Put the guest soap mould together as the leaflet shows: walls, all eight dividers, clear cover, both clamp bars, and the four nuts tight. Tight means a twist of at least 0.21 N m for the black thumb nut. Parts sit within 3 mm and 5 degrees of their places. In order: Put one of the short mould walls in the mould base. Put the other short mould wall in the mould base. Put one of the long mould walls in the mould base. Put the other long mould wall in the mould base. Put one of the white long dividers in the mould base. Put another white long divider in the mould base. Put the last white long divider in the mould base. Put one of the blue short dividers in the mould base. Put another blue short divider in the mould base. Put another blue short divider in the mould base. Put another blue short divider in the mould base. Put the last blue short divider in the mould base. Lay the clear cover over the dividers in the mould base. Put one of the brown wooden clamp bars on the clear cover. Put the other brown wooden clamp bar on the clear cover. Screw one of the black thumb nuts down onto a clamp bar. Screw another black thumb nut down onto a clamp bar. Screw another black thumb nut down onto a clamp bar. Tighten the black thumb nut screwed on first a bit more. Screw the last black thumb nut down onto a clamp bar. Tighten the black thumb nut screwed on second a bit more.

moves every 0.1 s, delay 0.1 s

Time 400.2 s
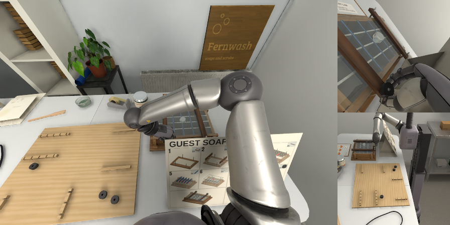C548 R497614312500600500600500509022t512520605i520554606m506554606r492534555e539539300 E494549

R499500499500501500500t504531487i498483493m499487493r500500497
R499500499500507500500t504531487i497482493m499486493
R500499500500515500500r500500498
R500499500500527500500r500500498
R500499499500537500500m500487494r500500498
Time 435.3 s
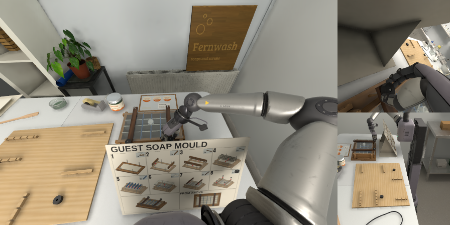C548 R503614311498600500410499456018t512522604i521552606m505554605r492536547e582547288 E494549

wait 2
Rt503516495i498491497m500492497
Rt500499500i500499500m500499500
R499499500500494499500t500499500i500502500m500501500
R499499500500486499500t500498500i500503500m500503500
R499500500500474500500t500497500i500504500m500504500
R499500500500465500500t500494500i500509500m500508500r500499502
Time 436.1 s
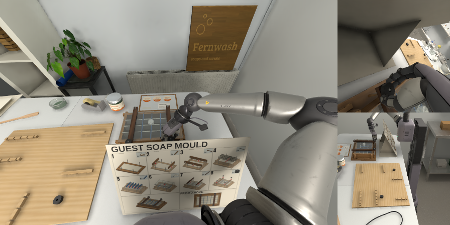C548 R503614311499600500412499452023t512520605i521555606m505556605r492536547e582547289 E494549

R499500499500454500500t500493500i499509500r500499504
R498500499500446500500t500497500i499506499r500499504
R498500499500441500500r500499505
R498500499500439500500r500499504
R499499499500438499500
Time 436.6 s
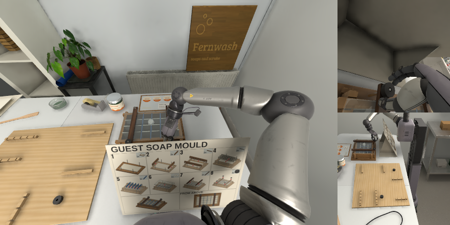C548 R503614311499600500461499408037t512514605i520564605m505564605r492534552e570550298 E494549

R499499499500438499500r500500502
R498499499500438499500
R498500499500438500500
R498499499500438500500e469487501
R499499499500439500500e471475494
